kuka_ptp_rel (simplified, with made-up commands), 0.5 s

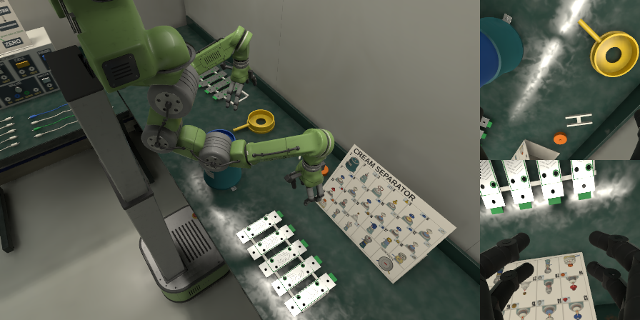R joints 40 -23 73 60 125 142 3, 373 -450 1015, 0 0 -100, 16 99 0, 60, tips 18 -38 147, 18 38 147, -18 38 147, -18 -38 147. L joints -23 -22 87 51 113 156 -15, 442 38 1089, 0 0 -100, 88 47 1, 126, tips 19 89 137, 18 -89 137, -18 -89 137, -18 89 137. Torso joints 847. Base. Camera -135 -834 1919, 34 54 -77, 83 -56 -2

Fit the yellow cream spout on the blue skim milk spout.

R: PTP_REL {A1 0.40, A2 -0.25, A3 0.14, A4 0.16, A5 0.14, A6 0.00, A7 -0.35}
R: GRIP(59.9)
L: PTP_REL {A1 -0.36, A2 -0.53, A3 0.43, A4 0.25, A5 -0.29, A6 0.18, A7 0.14}
SET_base({forward 0.4, left 0.2, turn_left 0.01})
